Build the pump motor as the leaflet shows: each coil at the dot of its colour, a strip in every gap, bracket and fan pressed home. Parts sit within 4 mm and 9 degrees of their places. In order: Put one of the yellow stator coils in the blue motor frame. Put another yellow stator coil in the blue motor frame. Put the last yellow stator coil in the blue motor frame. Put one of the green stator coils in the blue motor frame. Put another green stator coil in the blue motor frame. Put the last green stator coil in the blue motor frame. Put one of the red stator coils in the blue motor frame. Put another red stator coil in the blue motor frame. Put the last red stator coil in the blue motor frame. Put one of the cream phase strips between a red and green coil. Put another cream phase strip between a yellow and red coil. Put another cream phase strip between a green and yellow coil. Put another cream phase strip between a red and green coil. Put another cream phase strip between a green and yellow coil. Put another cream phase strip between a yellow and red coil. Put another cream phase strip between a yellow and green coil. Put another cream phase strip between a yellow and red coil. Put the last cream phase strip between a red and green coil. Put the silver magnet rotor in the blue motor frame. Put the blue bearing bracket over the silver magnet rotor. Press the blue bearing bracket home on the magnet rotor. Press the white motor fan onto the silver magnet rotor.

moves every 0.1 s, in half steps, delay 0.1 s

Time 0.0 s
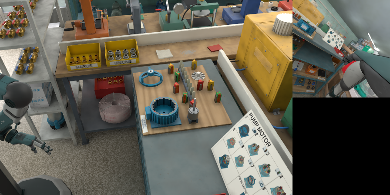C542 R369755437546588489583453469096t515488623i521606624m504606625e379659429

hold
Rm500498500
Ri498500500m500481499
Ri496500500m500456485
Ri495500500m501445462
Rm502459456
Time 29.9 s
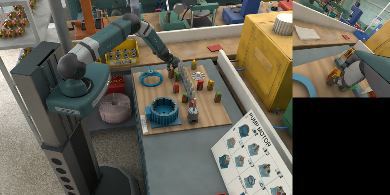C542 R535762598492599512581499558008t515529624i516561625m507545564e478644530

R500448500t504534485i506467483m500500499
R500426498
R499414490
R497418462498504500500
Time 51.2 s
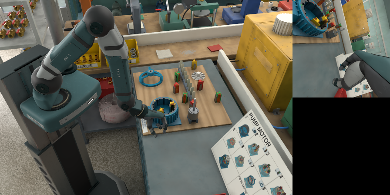C542 R508735440520590460590499543018t515524624i516570625m506544574e460600448

R492482354498536500500
R492480354498536500500
R490480354498534500500
R491482360498532500500
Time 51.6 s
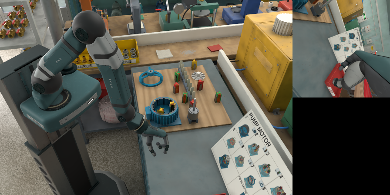C542 R507731410509590457598499519018t515524624i516570625m506544574e455597433

R492484372498528500500
R492486396498522502500
R494490426498514502500
R497494460498508500500
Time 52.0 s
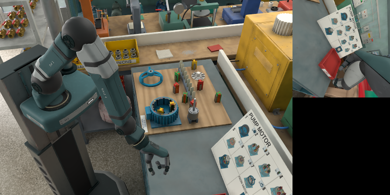C542 R505728387501590456600500501018t515524624i516570625m506544574e450596423

hold
R498500496
hold
hold
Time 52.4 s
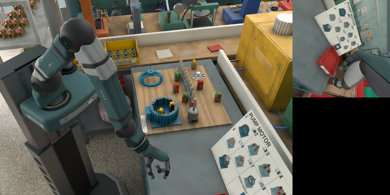C542 R505727384500589455600499499018t515524624i516570625m506544574e449597421

hold
B498500501
B491500505
B482500510
R496498502 B472500516
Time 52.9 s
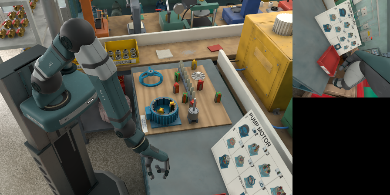C542 R504728385500589455600499499018t515524624i516570625m506544574e448597422

B463499521
R498498502500500500500 B455499526
B448499528
B441498531
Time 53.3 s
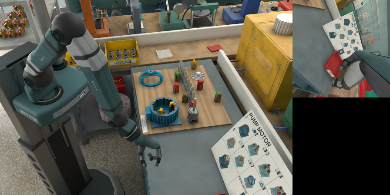C542 R496727401503589455600499505018t515524624i516570625m506544574e438597434

B437498535
R498500502 B433498536
B431498536
R500500500 B430497538
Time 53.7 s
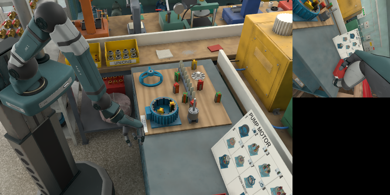C542 R479727427507589456599499515018t515524624i516570625m506544574e418597455

B431497538
B433498535
B436498532
B441498531
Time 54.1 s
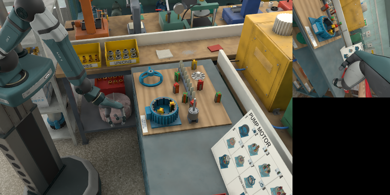C542 R458727454512589457597499526018t515524624i516570625m506544574e394597475

B447498529
B454499524
R504502498 B461499519
B471499515
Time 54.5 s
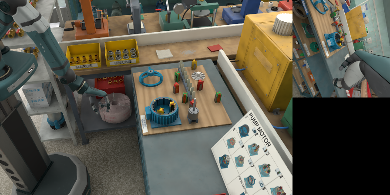C542 R438727474516589458594499534018t515524624i516570625m506544574e373597488

R502502498 B480499511
B490500505
B497500505
B501500517
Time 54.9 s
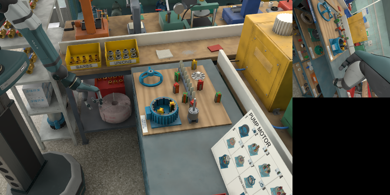C542 R430727481517589459593499537018t515524624i516570625m506544574e365597493

B501500534
R500498504 B500500550
B500500560
B500500567
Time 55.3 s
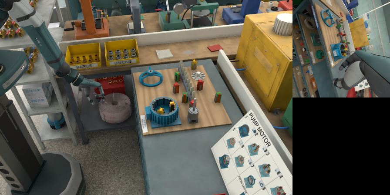C542 R433727493521589460589499545018t515524624i516570625m506544574e366597500

B500500570
B500500568
R498500502 B500500561
B500500550
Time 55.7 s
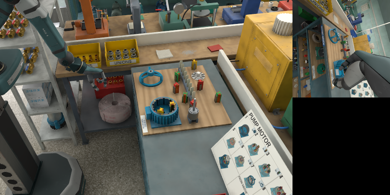C542 R432727521528589465578499562018t515524624i516570625m506544574e365597514

R500500498 B500500536
B500500520
B502500507
R500500498 B509500504
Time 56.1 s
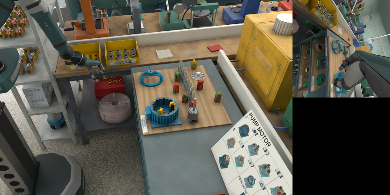C542 R429727537532589469570499571018t515524624i516570625m506544574e364597522

B518500508
B527500514
B535500519
B544501524
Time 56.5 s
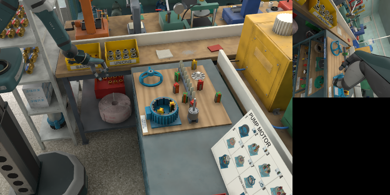C542 R435727541533589470569499572018t515524624i516570625m506544574e370597525

R502500502 B551501528
B557501530
B562502532
B566502536
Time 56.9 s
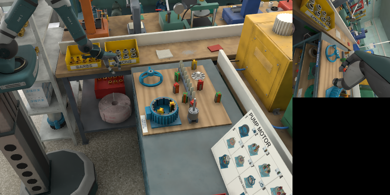C542 R453727556535589472563499578018t515524624i516570625m506544574e389597535

B568502535
B570502536
B571502537
B569502536
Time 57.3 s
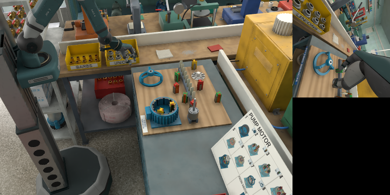C542 R475727578538589476554499584018t515524624i516570625m506544574e414597551

B566502534
R498500500 B562502532
B557502529
B551501526
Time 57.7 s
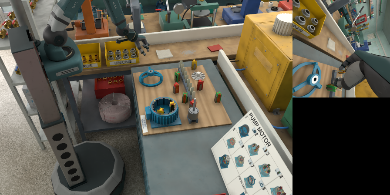C542 R495727603540589480545499589018t515524624i516570625m506544574e437597569

B544501522
B537501519
R498498498 B528501515
B518501509
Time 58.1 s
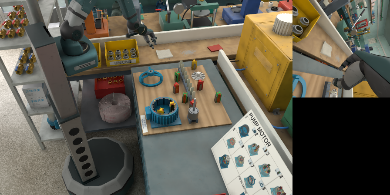C542 R507727621541589483539500592018t515524624i516570625m506544574e451597583

B509500503
hold
hold
hold
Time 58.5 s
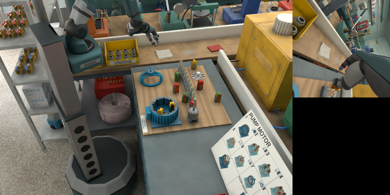C542 R510727625542589484537500593018t515524624i516570625m506544574e455597586

hold
R522510498500500496500t500494500i499506500
R544520497497500492500
R568532497497500488500
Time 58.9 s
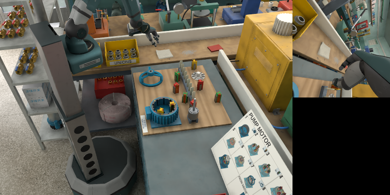C542 R511728625543589484538499593019t515523624i515571625m506544574e456598587

R586540495497498484500
R598546494494498480500
R604546494494498480500
R606548494492498479500
